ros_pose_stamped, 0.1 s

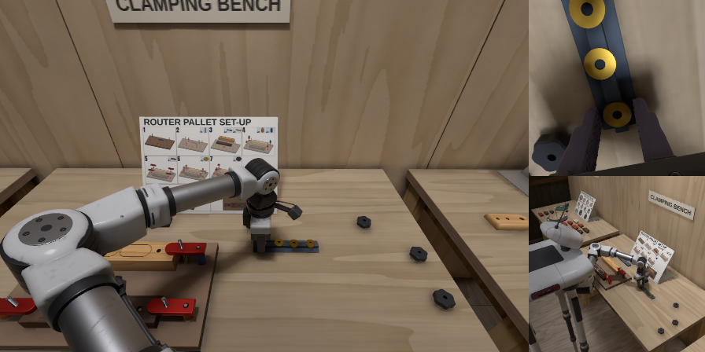R 708 8 23, 1 0 -100, -100 2 -1, 32. Base. Head 0 37. Camera 257 0 581, 80 0 -60, 0 -100 0
pose: {position: {x: 0.7081, y: 0.0078, z: 0.0231}, orientation: {x: -0.700, y: 0.714, z: -0.003, w: 0.005}}
gripper: {position: 0.0320}
base: {forward: 0.0000, left: 0.0000, turn_left: 0.000}
head: {pan: 0.000, tilt: 0.640}

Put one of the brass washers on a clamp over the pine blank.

gripper: {position: 0.0004}
head: {pan: -0.002, tilt: 0.640}
